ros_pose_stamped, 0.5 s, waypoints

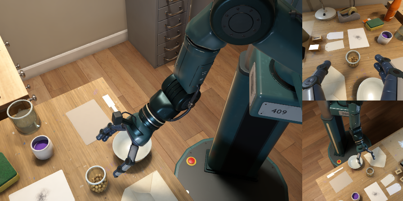R 292 -407 894, 46 -62 -63, -80 -60 1, 88, tips 0 -52 123, 10 51 123, -10 51 123. Camera 593 -241 1494, -62 -14 -77, -21 98 0
pose: {position: {x: 0.2917, y: -0.4066, z: 0.8942}, orientation: {x: 0.809, y: -0.403, z: 0.380, w: 0.196}}
gripper: {position: 0.0883}
thumb: {thumb_x: 0.0000, thumb_y: -0.0520, thumb_z: 0.1225}
index: {index_x: 0.0097, index_y: 0.0508, index_z: 0.1234}
middle: {middle_x: -0.0097, middle_y: 0.0508, middle_z: 0.1234}

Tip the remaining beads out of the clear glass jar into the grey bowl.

pose: {position: {x: 0.2951, y: -0.4124, z: 0.8799}, orientation: {x: 0.799, y: -0.428, z: 0.373, w: 0.198}}
gripper: {position: 0.0886}
thumb: {thumb_x: 0.0000, thumb_y: -0.0516, thumb_z: 0.1220}
index: {index_x: 0.0097, index_y: 0.0514, index_z: 0.1226}
middle: {middle_x: -0.0097, middle_y: 0.0514, middle_z: 0.1226}
